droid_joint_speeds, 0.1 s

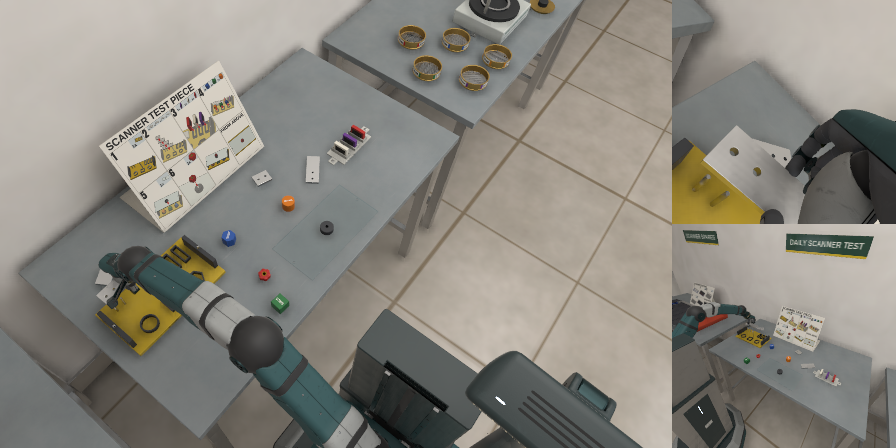R joints 89 42 70 31 0, 88 -711 96, 0 0 -100, 2 -100 0, 22, tips 17 21 107, 17 71 108, 6 44 64. Torso joints 492. Base. Camera 252 14 1301, -45 -30 -85, -61 79 5

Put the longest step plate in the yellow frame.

[0.00, 0.06, -0.10, 0.13, 0.01, 0.93, 0.000, 0.000, 0.000, 0.000, 0.000, 0.000, 0.000, 0.000, 0.000, 0.000, 0.000, 0.000, 0.00]
